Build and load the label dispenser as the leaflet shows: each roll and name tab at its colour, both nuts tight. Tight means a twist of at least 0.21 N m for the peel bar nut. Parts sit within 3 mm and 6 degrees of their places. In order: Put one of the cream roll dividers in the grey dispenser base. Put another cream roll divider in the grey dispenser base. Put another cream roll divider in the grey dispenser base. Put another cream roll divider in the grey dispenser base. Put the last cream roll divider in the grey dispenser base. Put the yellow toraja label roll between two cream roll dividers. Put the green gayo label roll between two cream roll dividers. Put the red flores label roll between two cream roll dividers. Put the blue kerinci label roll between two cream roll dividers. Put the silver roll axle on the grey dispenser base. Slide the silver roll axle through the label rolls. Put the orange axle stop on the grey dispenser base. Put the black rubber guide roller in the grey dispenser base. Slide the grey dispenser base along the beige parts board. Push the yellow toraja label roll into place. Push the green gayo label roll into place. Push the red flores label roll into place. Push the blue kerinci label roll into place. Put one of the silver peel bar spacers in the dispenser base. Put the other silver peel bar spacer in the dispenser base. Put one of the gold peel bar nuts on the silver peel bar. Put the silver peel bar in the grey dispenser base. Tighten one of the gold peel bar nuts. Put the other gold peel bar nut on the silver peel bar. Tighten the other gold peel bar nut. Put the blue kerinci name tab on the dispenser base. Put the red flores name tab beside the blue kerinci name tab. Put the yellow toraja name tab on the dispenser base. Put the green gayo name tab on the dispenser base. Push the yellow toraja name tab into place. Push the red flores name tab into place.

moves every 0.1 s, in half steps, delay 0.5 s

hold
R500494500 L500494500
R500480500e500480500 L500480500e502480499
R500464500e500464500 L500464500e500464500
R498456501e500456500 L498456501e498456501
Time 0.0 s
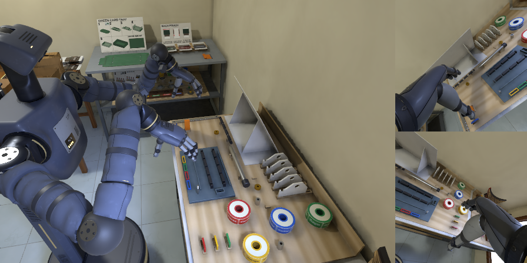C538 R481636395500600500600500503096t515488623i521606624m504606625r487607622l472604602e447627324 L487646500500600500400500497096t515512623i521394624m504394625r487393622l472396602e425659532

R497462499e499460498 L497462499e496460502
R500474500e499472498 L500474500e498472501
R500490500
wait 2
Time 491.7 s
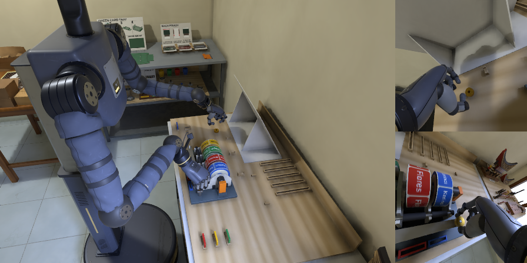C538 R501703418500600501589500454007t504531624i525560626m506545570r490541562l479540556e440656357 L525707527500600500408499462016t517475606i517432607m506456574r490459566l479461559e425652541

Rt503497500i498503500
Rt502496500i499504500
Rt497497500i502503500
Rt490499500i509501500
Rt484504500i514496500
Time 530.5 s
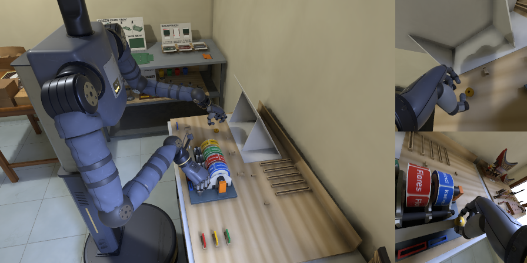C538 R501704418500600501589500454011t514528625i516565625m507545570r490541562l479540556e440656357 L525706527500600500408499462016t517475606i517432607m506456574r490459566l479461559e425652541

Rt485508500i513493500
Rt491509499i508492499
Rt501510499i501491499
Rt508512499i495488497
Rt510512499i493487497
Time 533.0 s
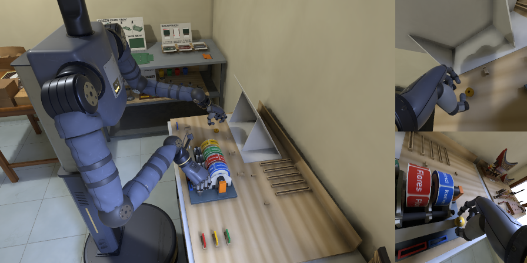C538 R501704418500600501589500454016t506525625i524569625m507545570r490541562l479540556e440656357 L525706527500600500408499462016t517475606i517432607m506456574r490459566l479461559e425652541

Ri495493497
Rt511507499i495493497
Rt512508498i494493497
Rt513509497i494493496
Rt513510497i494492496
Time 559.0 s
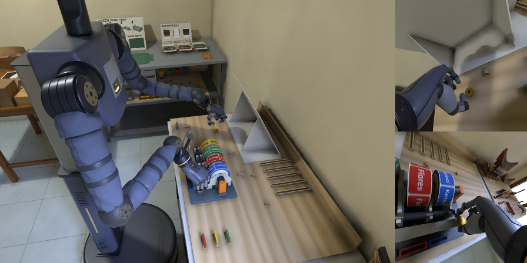C538 R501704418500600501589500454005t504532626i527559625m507545570r490541562l479540556e440656358 L525706527500600500408499462016t517475606i517432607m506456574r490459566l479461559e425652541

Rt506499500i496503500
Rt506497500i498505500
Rt505496500i498506500
Rt501497500i502504500
Rt493500500i508501500
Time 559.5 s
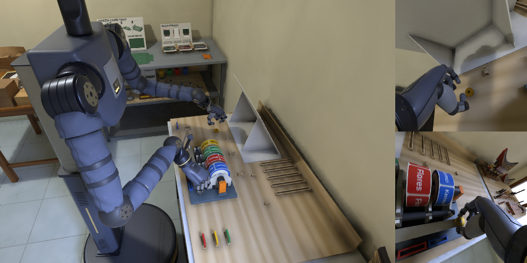C538 R501705418500600501589500454010t509529624i518563625m507545570r490541562l479540556e440656357 L525706527500600500408499462016t517475606i517432607m506456574r490459566l479461559e425652541

R500502500t487504500i514496500
Rt485508500i514493500
Rt491509500i508492500
Rt500510500i500491499
Rt508512499i494488497
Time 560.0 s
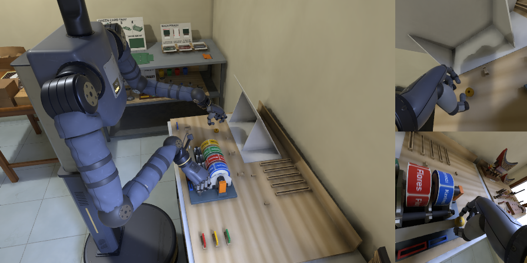C538 R501704418500600501589500454018t513524625i516570625m507545570r490541562l479540556e440656357 L525706527500600500408499462016t517475606i517432607m506456574r490459566l479461559e425652541

Rt511513499i493487497
Rt512508500i495492498
Rt512507499
Rt512508499i494493497
Rt513509498
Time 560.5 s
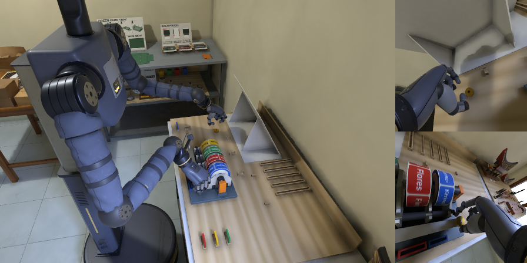C538 R501705418500600500589500454004t499533625i530560625m507545570r490541562l479540556e440656358 L525706527500600500408499462016t517475606i517432607m506456574r490459566l479461559e425652541

Rt511510497i493493496
Rt512511496i493492496
Rt512511496i494491496
Rt512512497i496490497
Rt511513497
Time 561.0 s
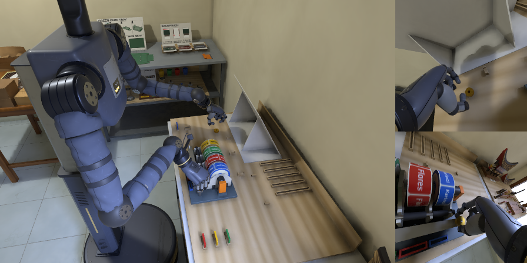C538 R501705418500600501589500454006t504532625i526560625m507545570r490541562l479540556e440656358 L525706527500600500408499462016t517475606i517432607m506456574r490459566l479461559e425652541

Rt507498500i497504500
Rt506495500i498506500
Rt504495500i499506500
Rt496498500i505503500
Rt488502500i511498500
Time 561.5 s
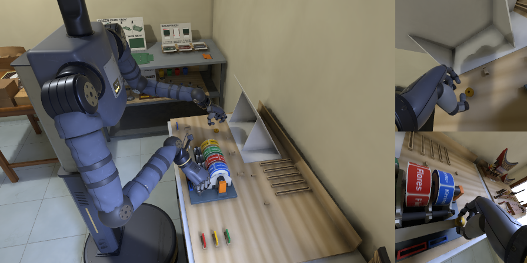C538 R501705418500600501589500454010t509529624i517563625m507545570r490541562l479540556e440656357 L525706527500600500408499462016t517475606i517432607m506456574r490459566l479461559e425652541

Rt485507500i515494500
Rt489509500i511492500
Rt497510500i504492499
Rt505512499i496489498
Rt510513499i493487497
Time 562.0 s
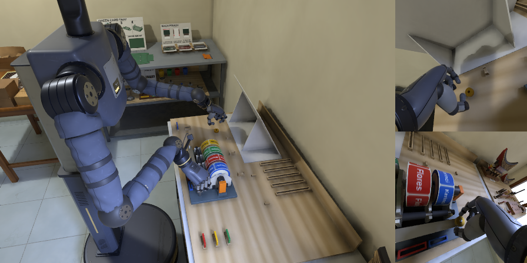C538 R501705418500600501589500454018t511524625i518570625m507545570r490541562l479540556e440656357 L525706527500600500408499462016t517475606i517432607m506456574r490459566l479461559e425652541

Rt511509500i494491498
Rt511508499
Rt512508499i495493497
Rt513508498i494493496
Rt513509497i494493496
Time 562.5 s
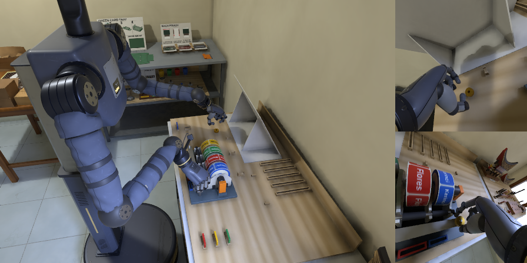C538 R501705418500600500589500453002t500534625i529559625m507545570r490541562l479540556e440656358 L525706527500600500408499462016t517475606i517432607m506456574r490459566l479461559e425652541

Rt512510497i494492497
Rt512511497i494491497
Rt511512497i494491497
Rt511513496
Rt506499500i496503500
